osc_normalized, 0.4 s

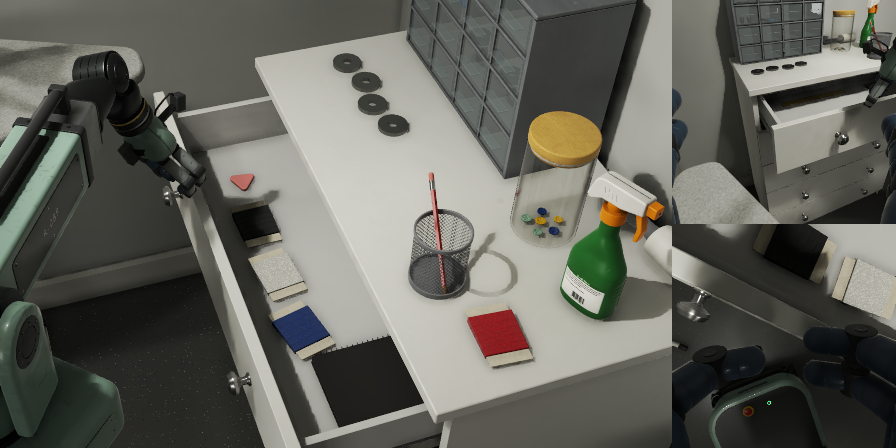R 563 -115 950, 28 -27 -92, -27 -94 19, 22, tips 0 -20 129, 12 19 130, -12 19 130. L 631 289 1110, 40 -92 -7, -92 -39 -10, 126, tips 0 75 145, 12 -74 147, -12 -74 147. Camera -382 -784 2002, 65 28 -70, 42 -90 3

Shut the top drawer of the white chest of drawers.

[-0.149, -0.014, -0.356, -0.176, -0.271, -0.367, 0.76, 0.000, 0.022, 0.003, 0.000, -0.029, 0.006, 0.000, -0.038, 0.003, -0.002, 0.001, 0.001, 0.000, 0.000, 0.000, -1.00, 0.000, 0.000, 0.000, 0.000, 0.000, 0.000, 0.000, 0.000, 0.000]
